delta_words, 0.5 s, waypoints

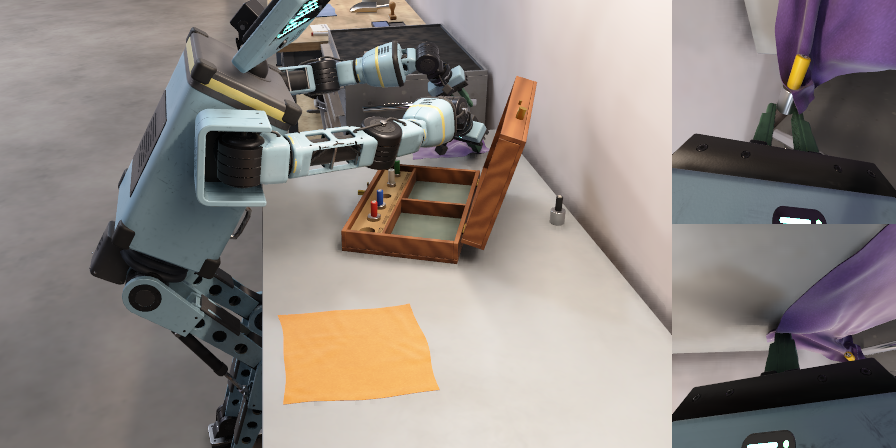R 363 778 1907, 45 72 52, -75 -1 66, 0. L 363 729 2131, 59 77 24, -81 53 26, 23. Base. Camera 794, -2 47 88, 100 4 0

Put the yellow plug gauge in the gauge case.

R right 3 down 26 near 11 tipnear 3 cw 1 tipleft 2 L right 2 down 4 near 14 tipaway 0 close 10 B500500500
